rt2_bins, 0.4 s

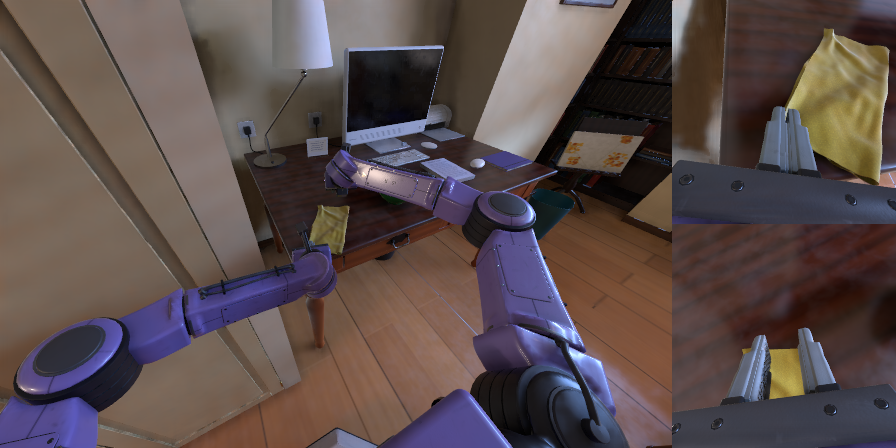R 715 -345 103, 67 -27 -69, -38 -93 0, 30. L 579 -177 21, 85 -23 -48, -26 -97 0, 2. Camera 126 -38 504, 68 -34 -65, -45 -89 0

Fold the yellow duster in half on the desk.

0 128 128 128 128 128 128 173 128 128 131 128 128 128 200
